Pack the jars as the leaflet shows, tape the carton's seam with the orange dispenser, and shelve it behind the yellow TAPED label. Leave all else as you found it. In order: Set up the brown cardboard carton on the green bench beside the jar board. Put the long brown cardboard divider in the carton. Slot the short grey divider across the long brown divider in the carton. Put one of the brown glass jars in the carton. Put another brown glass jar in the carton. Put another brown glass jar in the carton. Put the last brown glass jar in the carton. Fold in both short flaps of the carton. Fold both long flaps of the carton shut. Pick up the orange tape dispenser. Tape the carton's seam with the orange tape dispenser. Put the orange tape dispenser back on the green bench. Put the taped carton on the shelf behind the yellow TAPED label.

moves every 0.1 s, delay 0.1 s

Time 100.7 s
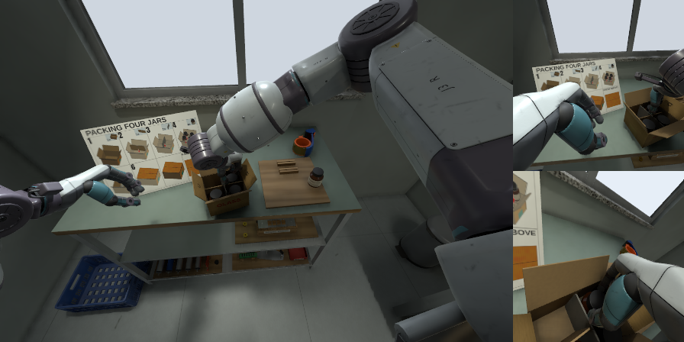C547 R475642379499600500554500584024t523527653i522588655m509555579e556525353 L412611331548586519529506404020t522463653i529421655m506422654e360618198 E486546

Rt499498500i500501500
Rt499495500i499504500
Rt499494500i499505500
Rt499493500i500505499
Rt499492500i500506499
Rt499491500
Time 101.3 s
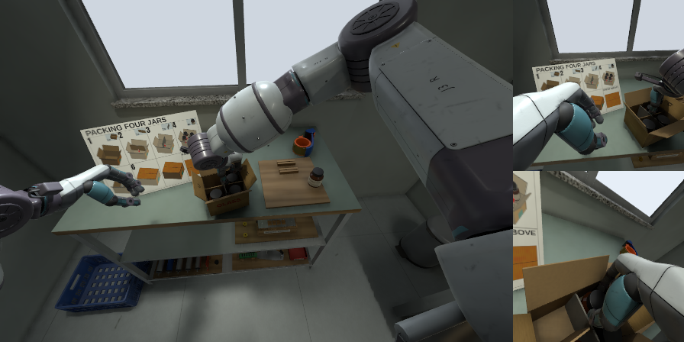C547 R475642379499600500554500584024t523527653i522588654m509555579e556525353 L412611331548586519529506404020t522463653i529421655m506422654e360618198 E486546

Ri499508500
R500496501t498490500
R501485501t498489500i499509500
R501470501499499500500t498487500i499510500m500500501
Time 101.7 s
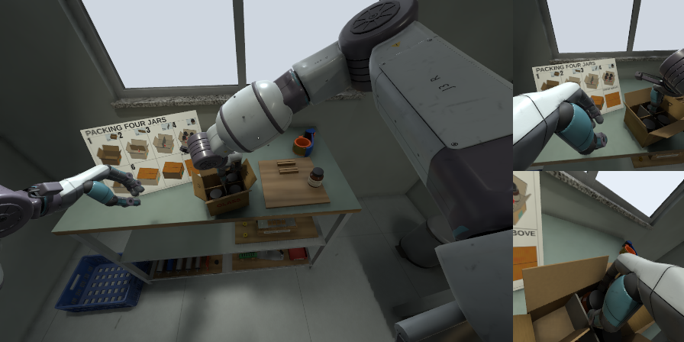C547 R475639379499600501554500584030t522523653i522592654m509555579e557523353 L413611331548586519529506404020t522463653i529421655m506422654e360618197 E486546

R502453499t498489500i499509500m500499507
R506444499500501500500t500498500i500503500m500500507
R519454500500505500500t500504501i500498501m500500507
R533471502499509500500t501506500i501497500m500500509e529480492
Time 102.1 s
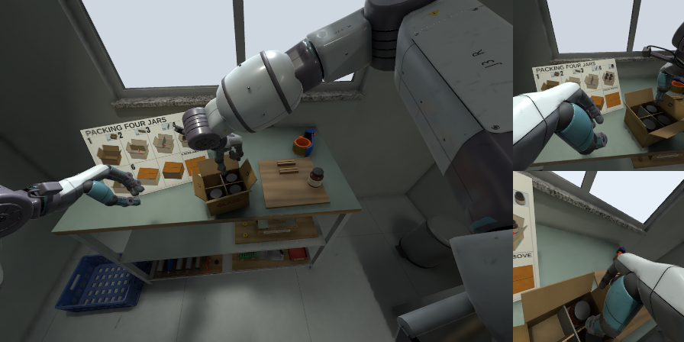C547 R479619379499600501556500583041t521515653i521599654m509555586e565512351 L413611331548586520529506404020t522463653i529421655m506422654e360618198 E486546

R549489505499514499500t500502500i500500501e535490493
R560500507499517499500i500501500e541499492
R565505508499519500500t500499500e544503491
R566507507500519500500t500499501i500501500e543504490
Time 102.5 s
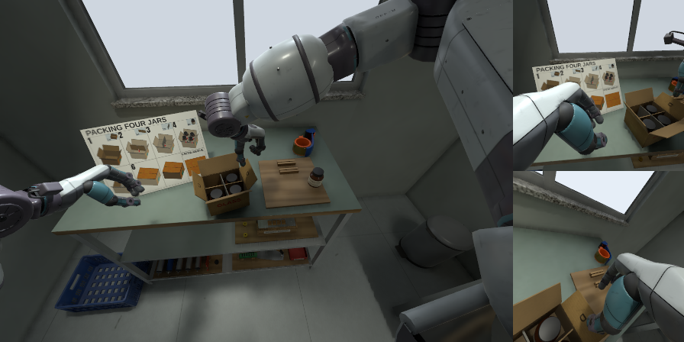C547 R501617382499600500573501568038t521517653i521598655m509554593e582510347 L412611332548586520529506404020t522463653i529421655m506422654e360618198 E486546

R565510505499519499500e542508491
R563504507500519499500t500498500i500502500e542505487
R564506506500519499500e542507485
R566505507500519499500t500498500i500502500e541506483
